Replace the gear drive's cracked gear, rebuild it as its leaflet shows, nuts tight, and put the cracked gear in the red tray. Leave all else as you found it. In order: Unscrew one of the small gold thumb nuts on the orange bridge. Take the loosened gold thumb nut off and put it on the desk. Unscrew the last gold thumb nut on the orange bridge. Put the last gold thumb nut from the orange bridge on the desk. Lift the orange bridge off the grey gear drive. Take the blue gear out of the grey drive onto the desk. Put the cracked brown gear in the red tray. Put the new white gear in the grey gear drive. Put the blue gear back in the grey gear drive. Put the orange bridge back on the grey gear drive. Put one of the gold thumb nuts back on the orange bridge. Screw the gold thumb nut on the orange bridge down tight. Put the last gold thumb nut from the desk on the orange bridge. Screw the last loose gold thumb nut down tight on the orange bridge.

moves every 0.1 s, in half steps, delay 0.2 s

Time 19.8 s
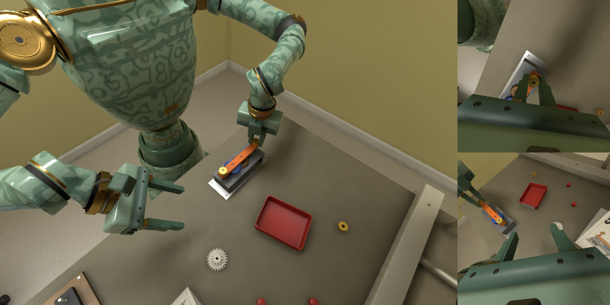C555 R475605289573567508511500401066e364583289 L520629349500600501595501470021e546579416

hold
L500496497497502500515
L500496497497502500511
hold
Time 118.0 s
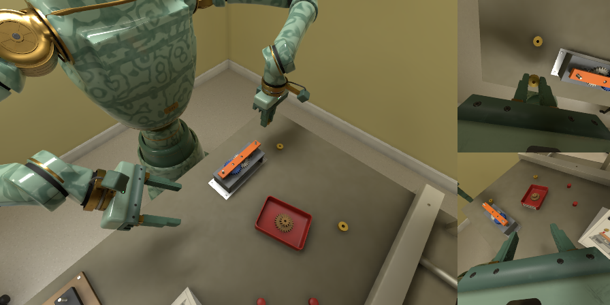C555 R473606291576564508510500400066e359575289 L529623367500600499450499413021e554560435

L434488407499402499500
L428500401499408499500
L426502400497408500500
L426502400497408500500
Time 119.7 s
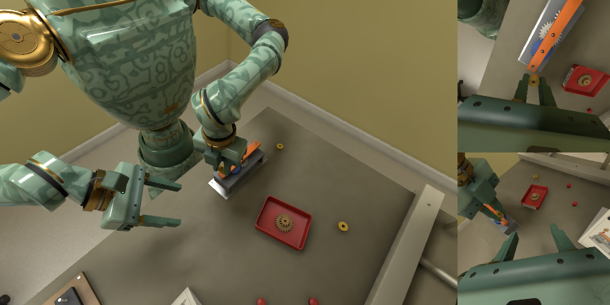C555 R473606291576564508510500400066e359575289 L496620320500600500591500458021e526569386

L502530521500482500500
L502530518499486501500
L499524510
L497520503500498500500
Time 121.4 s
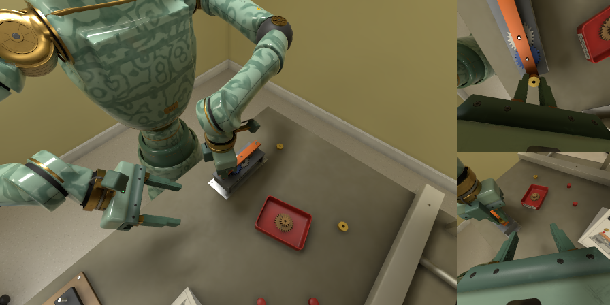C555 R473606291576564508510500400066e359575289 L496628323499600500516500401021e529569388

L504504501501616499500
L504504501501616499500
L504504501503616497500
L504504501503618497500e497486497
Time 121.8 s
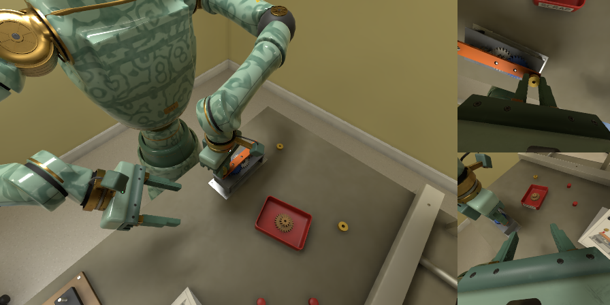C555 R473606291576564508510500400066e359575289 L496628323499600499429499429021e529562387

L506504500501618499500
L506504500501616499500
L506506500501616499500
L506506500501616499500
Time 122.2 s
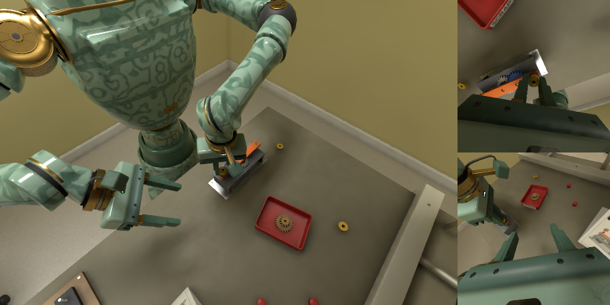C555 R473606291576564508510500400066e359575289 L496628323499600500400499507021e528558387

L504506498503616497500
L504506498503616497500
L503506500501616499500
L503506500501616499500
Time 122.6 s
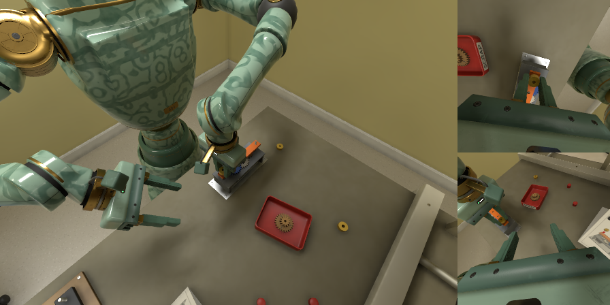C555 R473606291576564508510500400066e359575289 L496628323499600500431499572021e528555386

L503506500501616499500
L503506500501618499500
L503506500501618499500
L501506501501616499500e497498497
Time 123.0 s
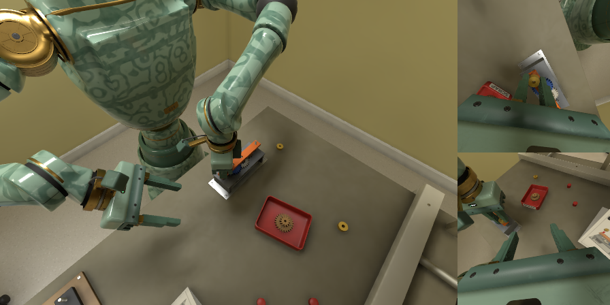C555 R473606291576564508510500400066e359575289 L496628323499600499519501598021e526551385

L501506501501616499500
L501506501503608500500
L501506501503570497500
hold
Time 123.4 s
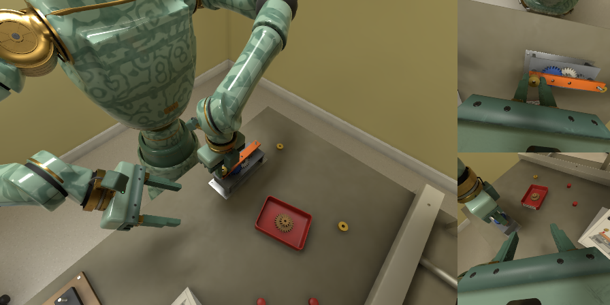C555 R473606291576564508510500400066e359575289 L496628323499600499585501553021e526550385

L503506503501506499500
hold
hold
L503506503500500500515
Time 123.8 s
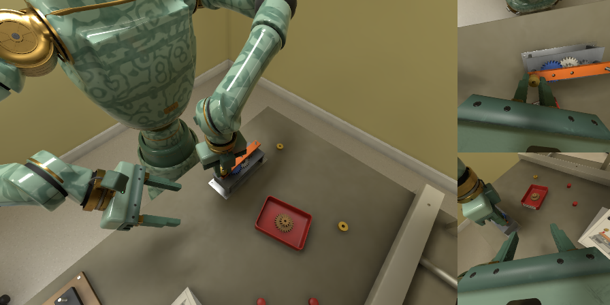C555 R473606291576564508510500400066e359575289 L496628323500600500591501542021e526550385

L503506503500500500511
hold
hold
L497498500501492499500
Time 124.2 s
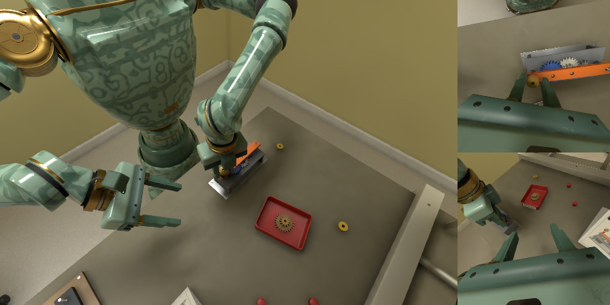C555 R473606291576564508510500400066e359575289 L496629323500600500591501542032e526550385

L499498501500452500500
L499498501500410500500
L499500501497390500500
L500500500497386500500
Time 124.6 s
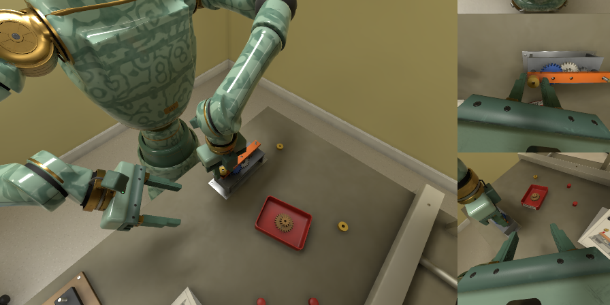C555 R473606291576564508510500400066e359575289 L496629323500600500571500570032e526550385

L500498500499386501500
L500498500500384500500
L499500501499384499500
L499500501497386500500e507518504
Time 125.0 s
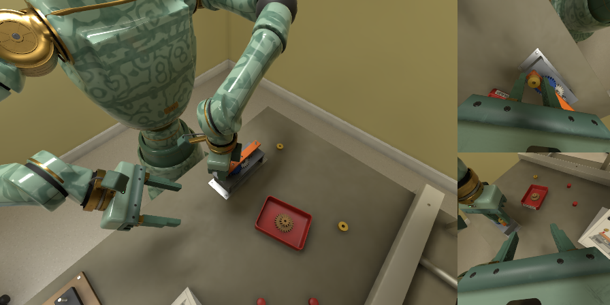C555 R473606291576564508510500400066e359575289 L496629323499600500506500600032e526552385

L500498500497386500500
L500498500497386500500
L499498501499386499500
L499500501500384500500
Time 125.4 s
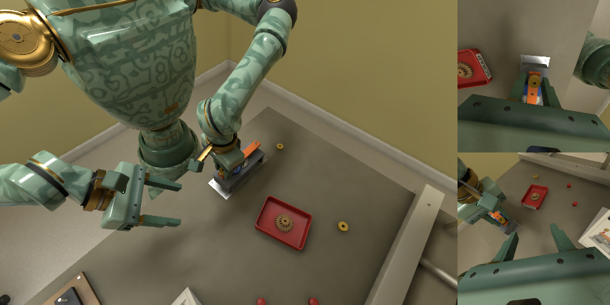C555 R473606291576564508510500400066e359575289 L496629323500600500422500563032e528556386

L500500500497384500500
L500500500497386500500
L500498500497386500500
L500498500500384500500e502524504
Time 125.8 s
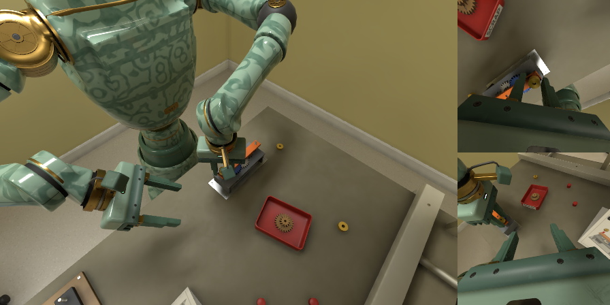C555 R473606291576564508510500400066e359575289 L496629323500600500401500483032e528559386

L499498501499386501500
L499500501497386500500
L500500500499386499500
L499500499500384500500
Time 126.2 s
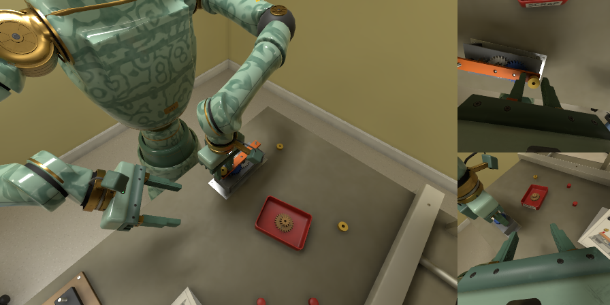C555 R473606291576564508510500400066e359575289 L496629323499600500438499421032e528563387

L497498500499384501500
L499498501497386500500
L500498500497386500500
L499500501499386501500
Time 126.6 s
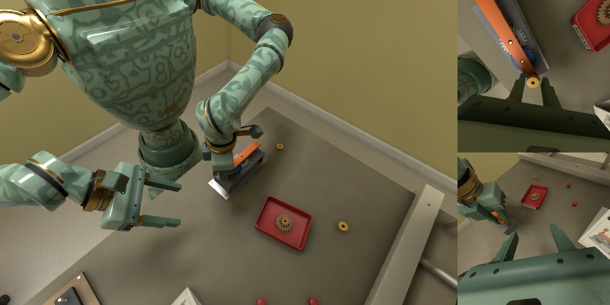C555 R473606291576564508510500400066e359575289 L496629323500600500529500404032e528568388

L499498501499386501500
L500498500500392500500
L500500500500432500500
L499500501500474500485
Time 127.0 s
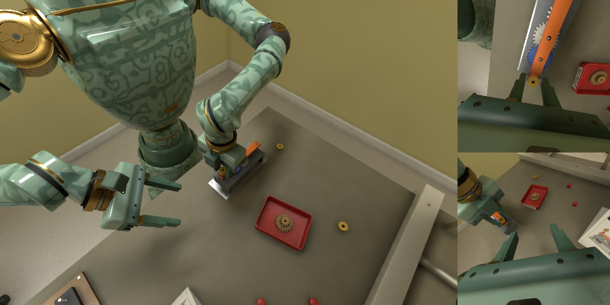C555 R473606291576564508510500400066e359575289 L496629323500600500590500456032e528573388

hold
hold
hold
L500498500500510500500
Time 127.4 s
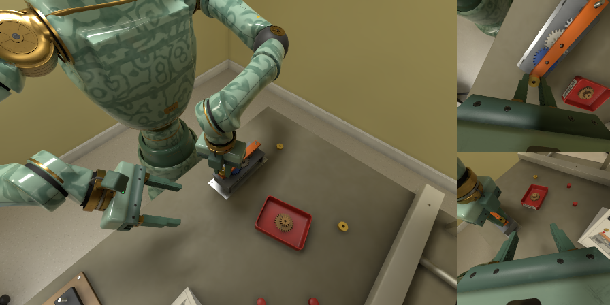C555 R473606291576564508510500400066e359575289 L496629323500600500594500467021e527574388

L500500500500548500495
L500500500500590500500
L501500501501610499500e504480498
L503500500501616499500
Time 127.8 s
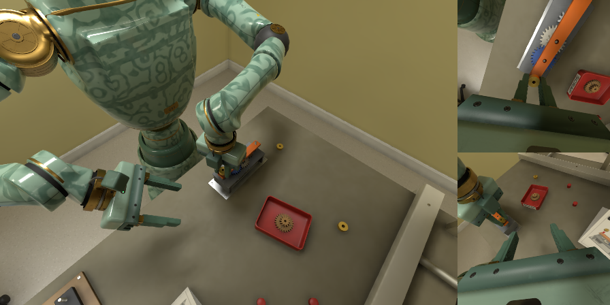C555 R473606291576564508510500400066e359575289 L496629323499600500584500446021e528573388

L503500500501616499500
L503500500501616499500
L503500500501616499500
L504500498500616497500
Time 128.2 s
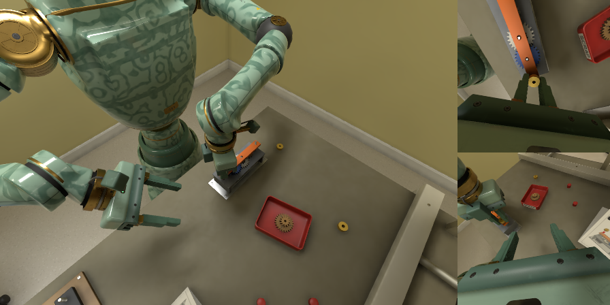C555 R473606291576564508510500400066e359575289 L495629323499600500506500400021e528567388

L504500498500616497500
L504502498500616497500
L504502498501616499500
L504502498501616499500
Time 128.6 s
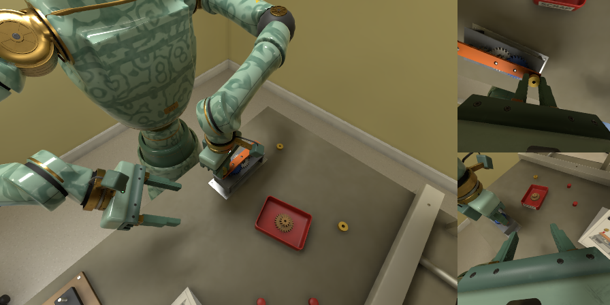C555 R473606291576564508510500400066e359575289 L495629324499600500429499430021e529562387

L503502497500616497500
L503502497500616497500e497488497
L503502497501616499500
L503502497501616499500
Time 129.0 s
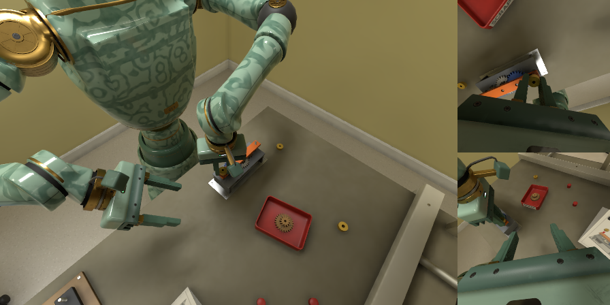C555 R473606291576564508510500400066e359575289 L496629324499600500400499507021e528558386

L501502499501616499500
L501502499500616500500
L501502499500616500500
L500502500501616499500
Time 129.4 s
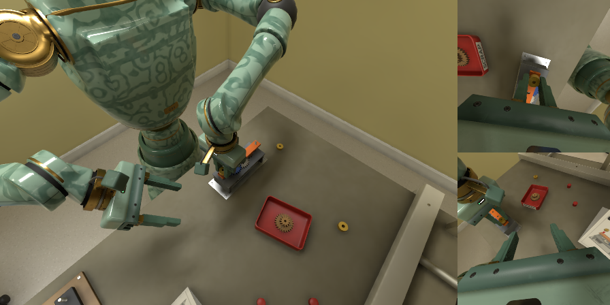C555 R473606291576564508510500400066e359575289 L496628323499600500439499579021e527555386

L500502500501616499500
L500502500501616499500
L500502500501616499500
L500502500503616500500
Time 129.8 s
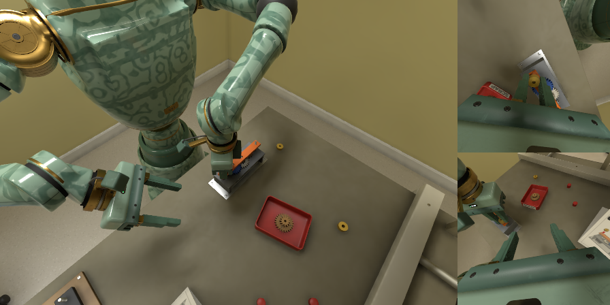C555 R473606291576564508510500400066e359575289 L496628323500600499519501598021e526552385

L500502503503616500500
L500502503501608499500
L500502503501568499500
hold
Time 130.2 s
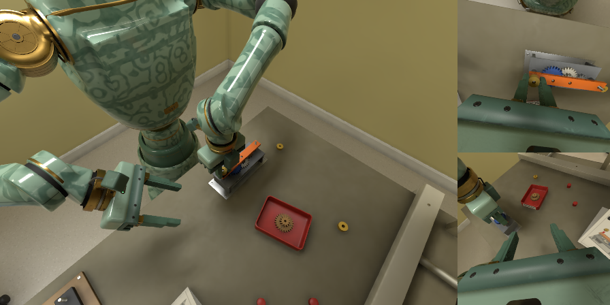C555 R473606291576564508510500400066e359575289 L496629323499600499585501552021e526549385

hold
hold
L502502504501500499515
L502502504501500499511
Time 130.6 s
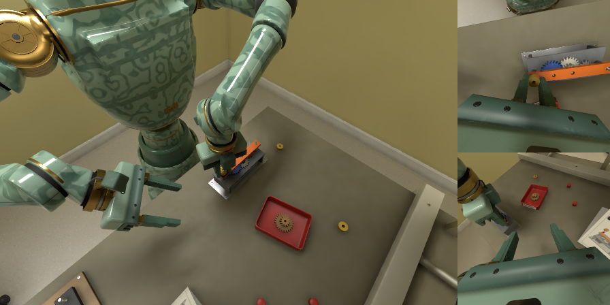C555 R473606291576564508510500400066e359575289 L496629323499600499591501542021e526549385

hold
hold
L500500500500474500500
L500500500500428500500e501514499
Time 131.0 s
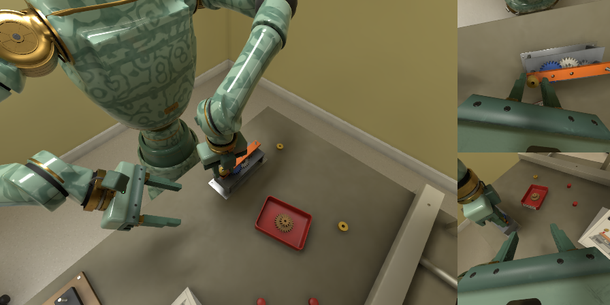C555 R473606291576564508510500400066e359575289 L496629323500600500591500542032e525549385

L500498500499396499500
L499498501499386499500
L499500501497386500500
L500500500497386500500
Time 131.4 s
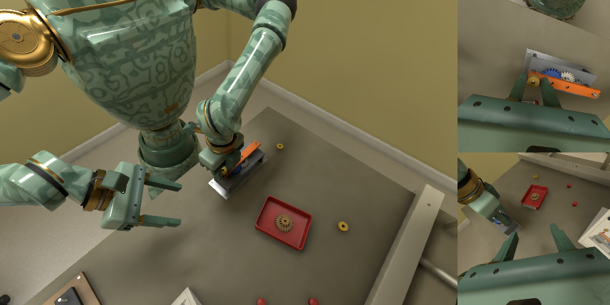C555 R473606291576564508510500400066e359575289 L496629323500600500546500589032e526551385

L500498500497384500500
L500498500499384501500
L499500501499386501500
L499500501497386500500
